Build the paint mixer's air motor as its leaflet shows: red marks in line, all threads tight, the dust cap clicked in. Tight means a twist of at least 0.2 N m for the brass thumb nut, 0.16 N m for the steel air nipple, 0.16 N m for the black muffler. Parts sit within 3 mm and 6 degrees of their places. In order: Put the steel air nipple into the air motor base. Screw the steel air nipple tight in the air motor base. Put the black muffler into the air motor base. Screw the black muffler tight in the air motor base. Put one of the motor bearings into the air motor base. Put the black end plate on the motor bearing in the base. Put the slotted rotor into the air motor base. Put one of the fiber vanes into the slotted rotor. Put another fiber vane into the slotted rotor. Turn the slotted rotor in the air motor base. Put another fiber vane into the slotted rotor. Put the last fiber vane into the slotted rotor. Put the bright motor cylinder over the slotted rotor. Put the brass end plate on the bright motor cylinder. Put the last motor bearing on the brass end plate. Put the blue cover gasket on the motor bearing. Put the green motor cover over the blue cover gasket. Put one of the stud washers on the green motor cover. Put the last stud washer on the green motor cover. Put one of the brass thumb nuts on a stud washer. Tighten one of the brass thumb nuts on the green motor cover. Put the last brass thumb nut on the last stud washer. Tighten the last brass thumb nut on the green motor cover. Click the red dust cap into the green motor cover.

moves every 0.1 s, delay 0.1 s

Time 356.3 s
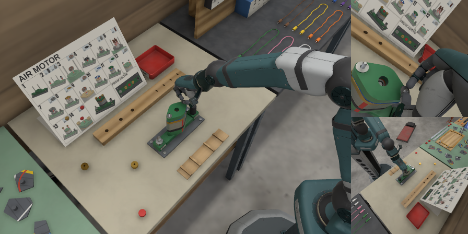C554 R510703411498600495434502575005t517530607i519557609m507544564e585601342

Rt500500499i500499499
Rt500499500i500501500
Rt500497500i500504500
Rt499494501i499506500
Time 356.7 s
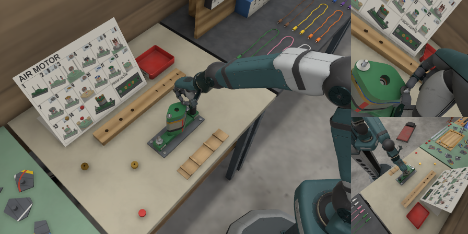C554 R510704411498600495434502575006t517529607i519557609m507544564e584601343

Rt499493501i498512500m500499504
Rt500498499i499509499m500499507
Ri499506499m500499507
Rm499500506
